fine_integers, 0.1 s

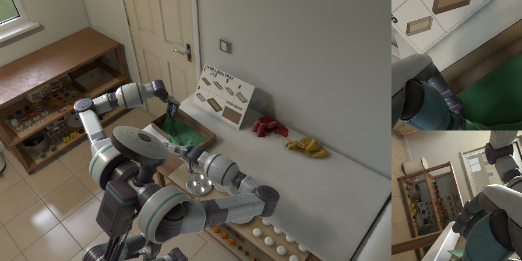R 501 266 836, 39 62 -68, -56 74 36, 49, tips 21 24 153, 30 93 154, 6 93 154. L 672 473 868, -29 2 -96, -96 4 29, 0, tips 21 -45 154, 30 -63 155, 6 -62 154. Base. Camera -260 -816 2293, 47 53 -71, 71 -70 -6
50091,26572,83598,-6076,23675,7348,4854,2073,2369,15317,2990,9252,15437,572,9273,15425,67194,47329,86840,20227,-21101,-3165,0,2126,-4467,15431,2978,-6266,15493,582,-6235,15446,0,0,0

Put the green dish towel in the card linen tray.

50251,26693,83398,-6075,23678,7348,4877,2087,2342,15319,2986,9260,15434,572,9173,15425,67196,47333,86836,20226,-21098,-3169,0,2315,-6633,14683,2906,-4936,14966,637,-5620,15135,-6,-1,2
